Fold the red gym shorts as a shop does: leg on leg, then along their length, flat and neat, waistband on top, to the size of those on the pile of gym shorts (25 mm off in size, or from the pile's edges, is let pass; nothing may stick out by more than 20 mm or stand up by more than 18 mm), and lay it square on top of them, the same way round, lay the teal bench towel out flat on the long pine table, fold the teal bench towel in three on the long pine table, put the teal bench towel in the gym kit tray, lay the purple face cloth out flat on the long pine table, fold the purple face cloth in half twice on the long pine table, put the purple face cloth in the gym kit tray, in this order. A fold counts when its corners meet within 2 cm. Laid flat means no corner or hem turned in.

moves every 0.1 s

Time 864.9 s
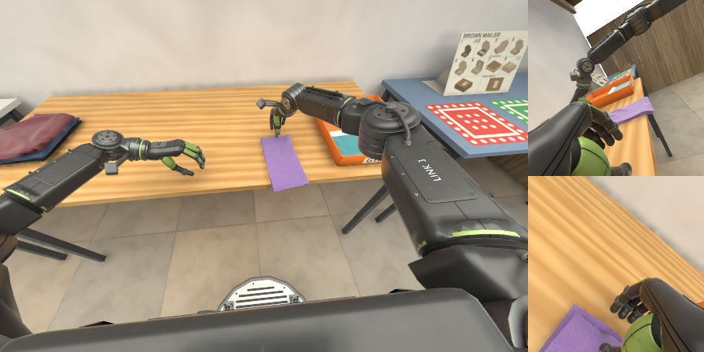C552 R507621403494600495479503598042t515519624i521575625m504575625r487575622l473578609e557555318 L443610341555584494420550467031t515476624i521430625m504430625r487430622l472427609e376574267 E495552

R502502498502501501500m500501500r500501500l500501500
R502503497502501501500
R502503498502501500500t500499500i500501500r500502500l500501500
R502504498503501500500m500501500r500501500l500501500
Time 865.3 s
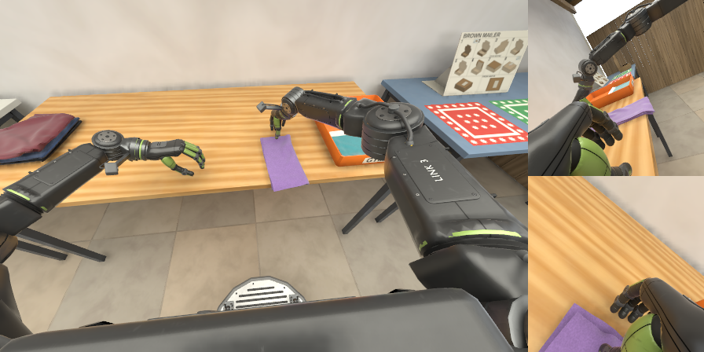C552 R507623403493600499480500598043t515518624i521576625m504576626r487577622l472578609e559555318 L443610341555584494420550467031t515476624i521430625m504430625r487430622l472427609e376574267 E495552

R502505498503502501500t500498500i500502500m500501500r500501500l500501500
R502504498503502501500m500501500l500501500
R501505498503501501500
R501505498
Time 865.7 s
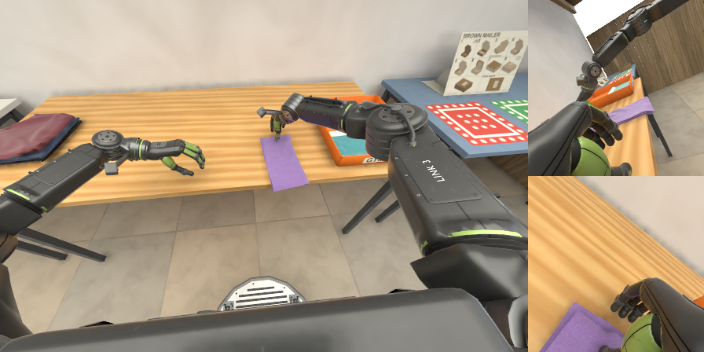C552 R507626403492600503482495598046t515516624i521577625m504577626r487577622l472579609e561556318 L443610341555584494420550467031t515476624i521430625m504430625r487430622l472427609e376574267 E495552

R501506498501500500500
R501505499
R501503499501500500500
R500501499
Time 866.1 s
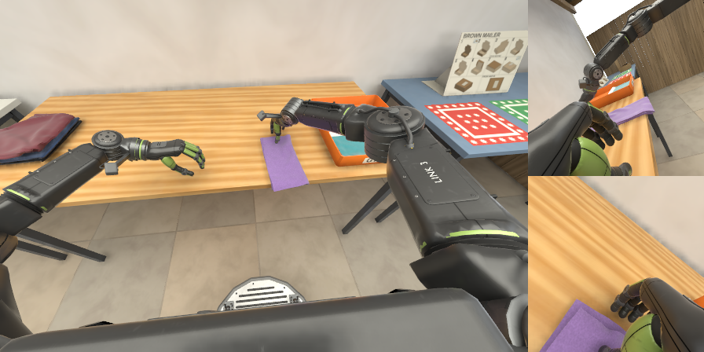C552 R507628403492600504482495598046t515516624i521577625m504577626r487577622l472579609e560557318 L443610341555584494420550467031t515476624i521430625m504430625r487430622l472427609e376574267 E495552

R499499499
R498499499
R497499499t501501500
R497499499
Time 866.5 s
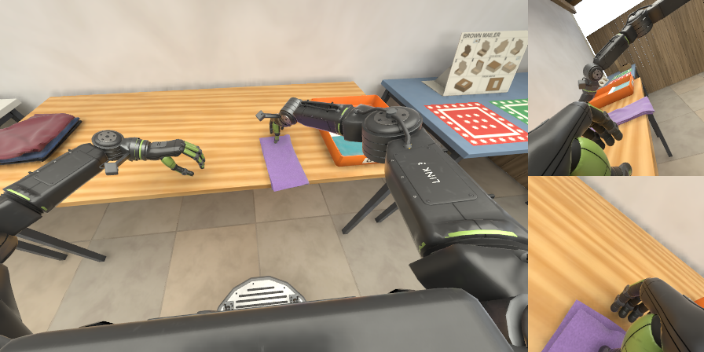C552 R506628403492600504482495598046t515516624i521577625m504577626r487577622l472579609e559557318 L443610341555584494420550467031t515476624i521430625m504430625r487430622l472427609e376574267 E495552

R497499499499500500500
R498499499
R499499499
R500499499499500500500t501501501
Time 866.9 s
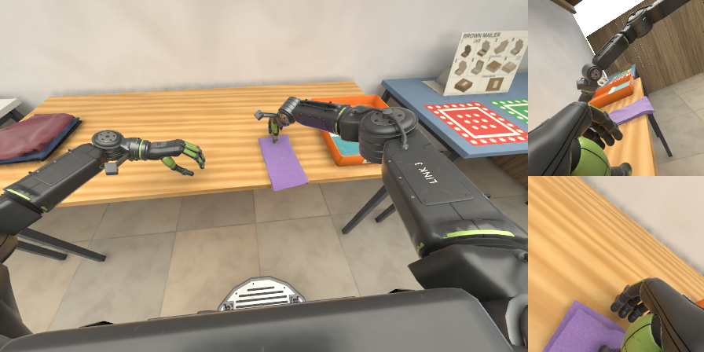C552 R505628403492600503482496598046t515516624i521577625m504577626r487577622l472579609e558558318 L443610341555584494420550467031t515476624i521430625m504430625r487430622l472427609e376574267 E495552

R500500499498500500500
R500500499497500500500
R501500499497500499500t501500500
R501500499497500499500
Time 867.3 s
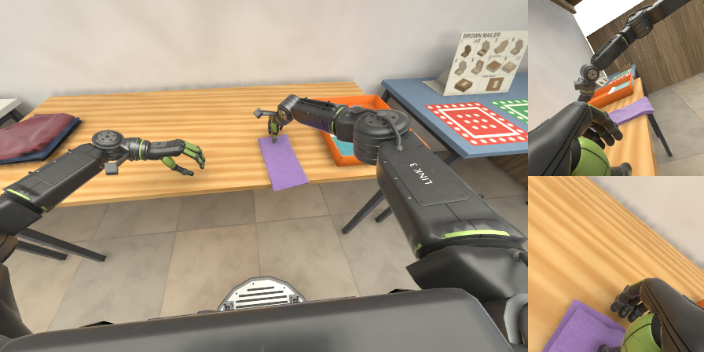C552 R505628403493600498482501598045t516517625i521577625m504577626r487577622l472579609e555559318 L443610341555584494420550467031t515476624i521430625m504430625r487430622l472427609e376574267 E495552

R501500499
R501500499499500500500
hold
hold
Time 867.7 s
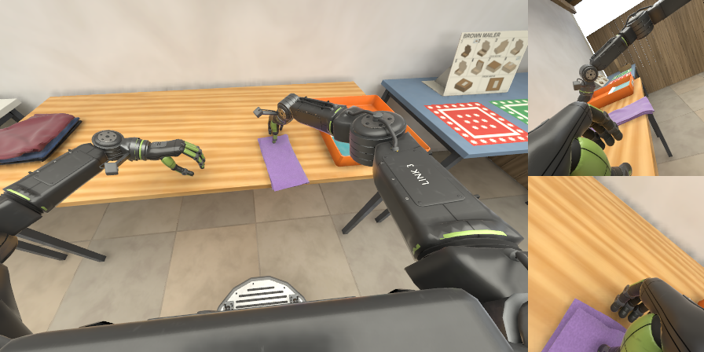C552 R505629403494600496482502598045t516517625i521577625m504577626r487577622l472579609e554560318 L443610341555584494420550467031t515476624i521430625m504430625r487430622l472427609e376574267 E495552

Rt500499499
hold
R501499498t500504500i499498500m500499500r500494500l500494500
Rt500509499i499496499m500498499
R501499497t500502500i500499500m500499500
R502499497t500508499i500495500m500496500r500497500l500497500
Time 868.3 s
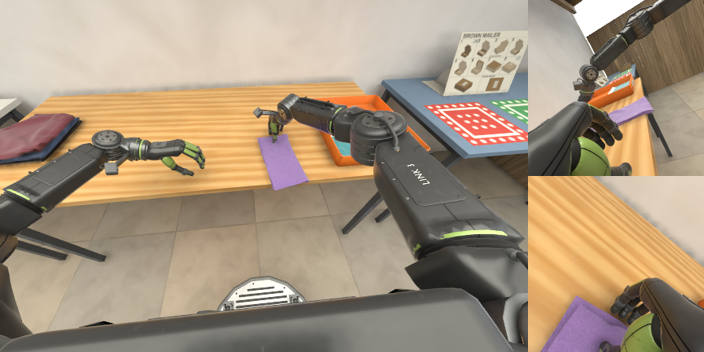C552 R505629403494600496482502598039t516522624i521575625m504576625r487572621l472574609e554559318 L443610341555584494420550467031t515476624i521430625m504430625r487430622l472427609e376574267 E495552

R502499497t499500500i500500501m500499500r500499500l500499500
R501499497t500507499i500496499m500498499r500499500l500499500
R501499497t500500501i500499500m500499500r500497500l500497500
R501499496t500507499i500494499m500497500
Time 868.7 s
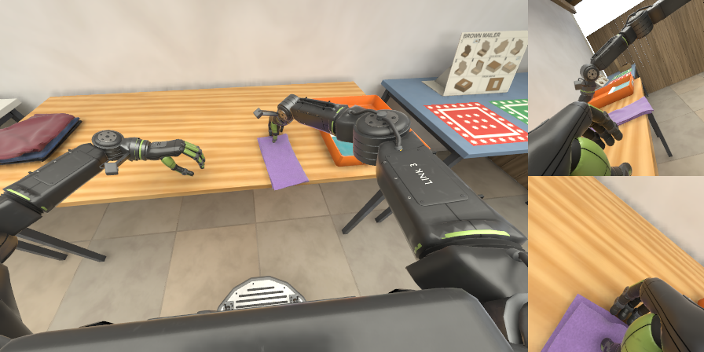C552 R505629402494600497482502598032t515525623i521572625m504573625r487570621l472572609e556559318 L443610341555584494420550467031t515476624i521430625m504430625r487430622l472427609e376574267 E495552

Rt501514497i500492499m500495499e499495500
R502499497t501517495i500490498m500493498r500498500l500498500
R501499497t501515496i500492498m500494499r500497500l500497500
R502499497i500494499m500495500r500496500l500496500
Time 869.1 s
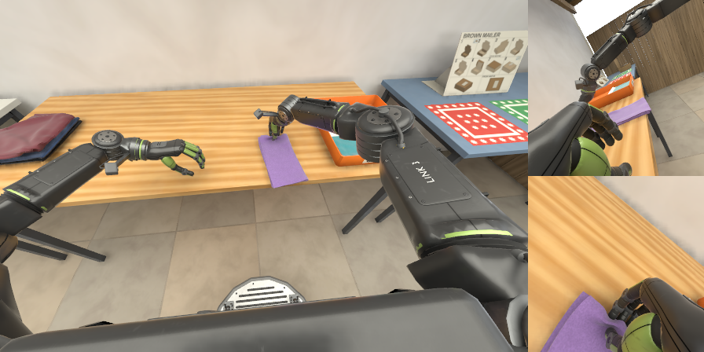C552 R505629401494600497482502598010t516540620i521563624m504567624r487567622l472569609e556557318 L443610341555584494420550467031t515476624i521430625m504430625r487430622l472427609e376574267 E495552

R502499497t500505499i500495499m500496500r500496500l500496500
R502499496t500504499i500495499m500496499r500497500l500496500
R501499496t500505499i500494499m500496499r500497500l500497500
R501499496r500497500l500497500
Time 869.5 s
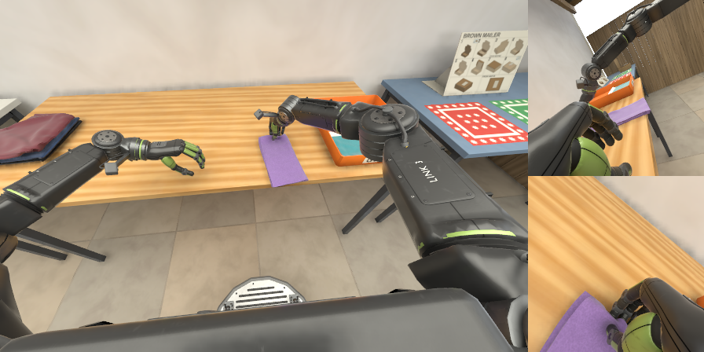C552 R505628400494600497482502598004t517542620i521561624m504563623r487562622l472564609e558556318 L443609341555584494420550467031t515476624i521430625m504430625r487430622l472427609e376574267 E495552

R501500496t500505499m500497500
Rt500506498i499493498m500497500r500497500l500498500
R501499497t500507498l500498500
R502499496501500500500i499492498m500497500r500498500
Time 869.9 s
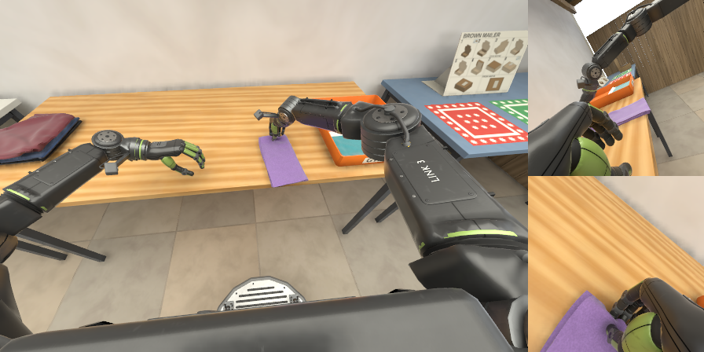C552 R505628399494600497482502598003t516543621i521561624m504561624r487559622l472561609e558556318 L443610341555584494420550467031t515476624i521430625m504430625r487430622l472427609e376574267 E495552

R502500496i500492498r500498500l501498500
R501499497501500501500t501508497i500491498m500497499r500498500
R501499498501500501500m500497499r500498500l500498500
Rt501509497i500491497m500496499r500498500
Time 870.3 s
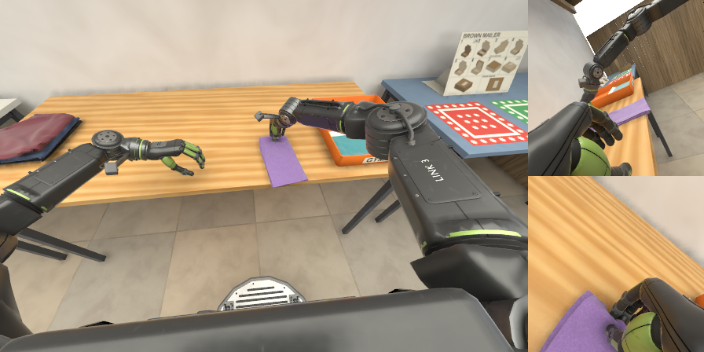C552 R506628399493600499482500598002t517543621i521560625m504560624r487558622l473559609e560555318 L443610341555584494420550467031t515476624i521430625m504430625r487430622l472427609e376574267 E495552

R501499498501500500500i500490497l500498500
Rt500510496r500498500
R501500499
R501500499m500496499l500499500
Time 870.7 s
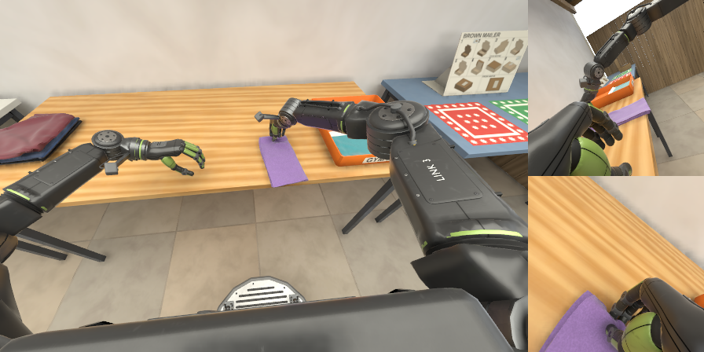C552 R506628399493600500482499598002t517543621i521560625m504559624r487556622l473557609e561555318 L443610341555584494420550467031t515476624i521430625m504430625r487430622l472427609e376574267 E495552

Rt500511496
Ri499490497r500499500
hold
Ri499489497r500498500l500499500
Rt500512495i500489496m501496498
hold
Ri500489496l500499500
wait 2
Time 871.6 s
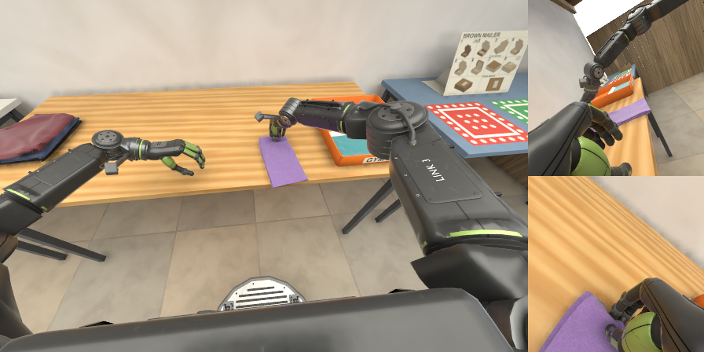C552 R506628399493600499482499598001t517543622i521559625m504558624r487554622l472555609e560555318 L443610341555584494420550467031t515476624i521430625m504430625r487430622l472427609e376574267 E495552

R501497499
R501494498499499500500
R500491498499498500500
R500490499499498500500
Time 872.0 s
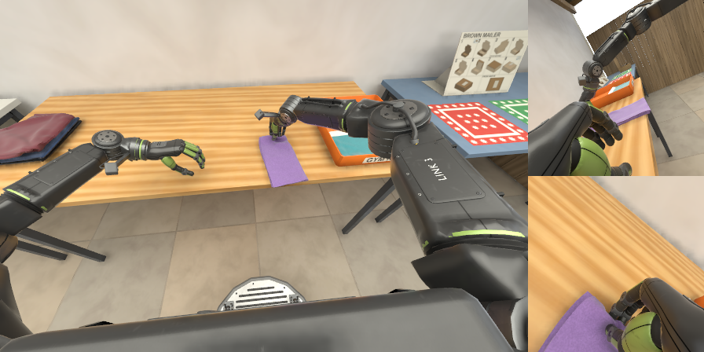C552 R505626398493600498480501598001t517543622i521559625m504558624r487554622l472555609e561554318 L443610341555584494420550467031t515476624i521430625m504430625r487430622l472427609e376574267 E495552

R501489498
R502489498499499500500
R502489497500499500500
R502489496
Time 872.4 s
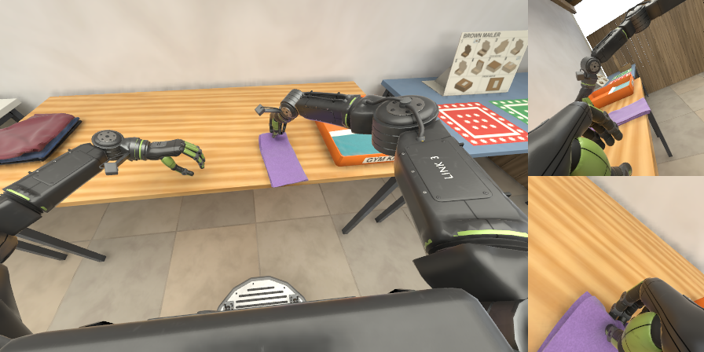C552 R506622398494600498479501598001t517543622i521559625m504558624r487554622l472555609e562552318 L443610341555584494420550467031t515476624i521430625m504430625r487430622l472427609e376574267 E495552

R501488495501500501500
R502488494501500501500
R502488493
R502488492501500500500
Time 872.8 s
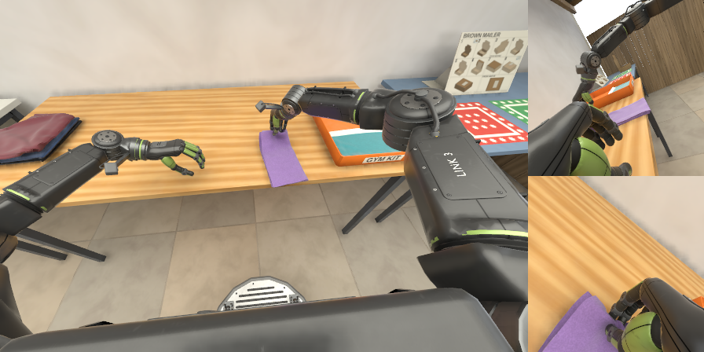C552 R506617396493600499479500598001t517543622i521559625m504558624r487554622l472555609e566548317 L443609341555584494420550467031t515476624i521430625m504430625r487430622l472427609e376574267 E495552

R502489491
R503489491501500500500
R503489491501500501500
R503489490502500501500
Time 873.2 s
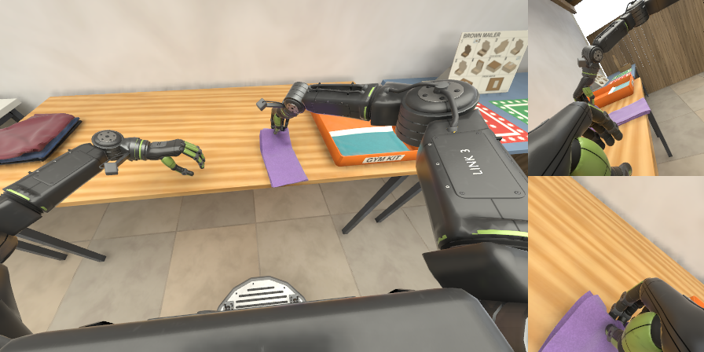C552 R507613392492600501479498598001t517543622i521559625m504558624r487554622l472555609e570545316 L443610341555584494420550467031t515476624i521430625m504430625r487430622l472427609e376574267 E495552

R503490489
R503490488502500500500e509490496
R503490487e508489496
R503491486501500501500
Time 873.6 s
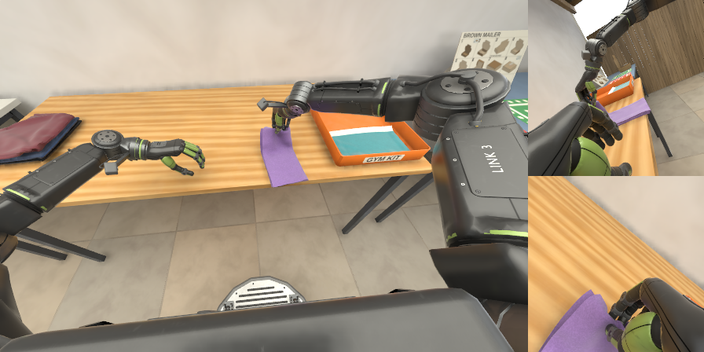C552 R508609388492600504479495598001t517543622i521559625m504558624r487554622l472555609e574540314 L443609341555584494420550467031t515476624i521430625m504430625r487430622l472427609e376574267 E495552

R503493486502500501500
R503494486
R504496485502500500500
R504496485503500501500
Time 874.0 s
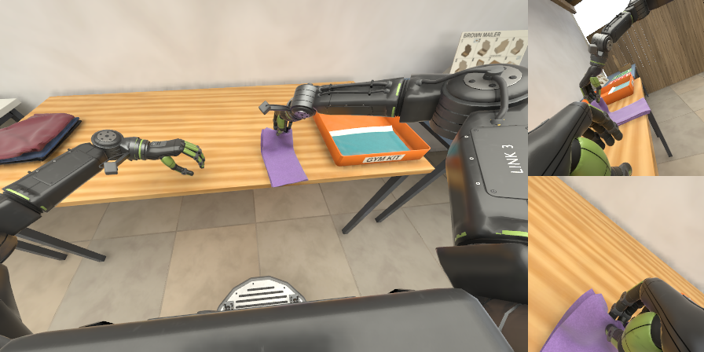C552 R509607382491599507479491597001t517543622i521559625m504558624r487554622l472555609e579538312 L443609341555584494420550467031t515476624i521430625m504430625r487430622l472427609e376574267 E495552

R504497485503499501500
R504497485502499500500
R504498485502500500500m500496499
R504498485503500501500e508498496
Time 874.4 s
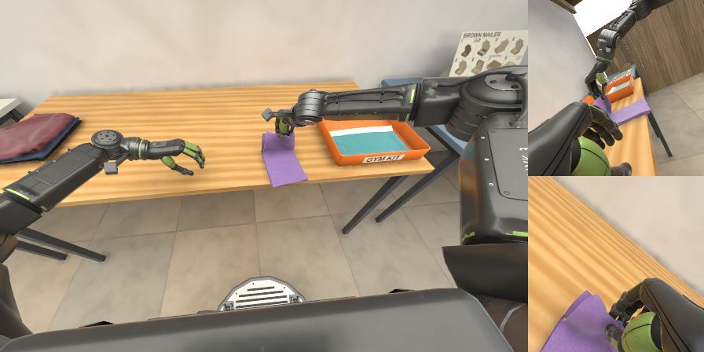C552 R510606376491599511479487597001t517543622i521559625m504558625r487554622l472555609e584537310 L443609341555584494420550467031t515476624i521430625m504430625r487430622l472427609e376574267 E495552

R504500484503500501500
R504501485503500501500
R503503485503500501500m500496498
R503504486503500500500
